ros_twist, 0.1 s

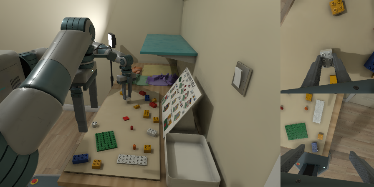R 497 -161 1069, 0 0 -100, 0 -100 0, 128. L 577 432 833, 0 0 -100, 79 61 1, 30. Base. Camera 658 -642 1384, 1 90 -44, 100 0 2

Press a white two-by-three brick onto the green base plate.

right_twist: {linear: {x: 0.000, y: 0.000, z: 0.000}, angular: {x: 0.00, y: 0.00, z: 0.00}}
right_gripper: {position: 0.128}
left_twist: {linear: {x: -0.046, y: -0.193, z: 0.022}, angular: {x: 0.01, y: 0.06, z: -1.07}}
left_gripper: {position: 0.000}
cmd_vel: {linear: {x: 0.000, y: 0.000}, angular: {z: 0.00}}
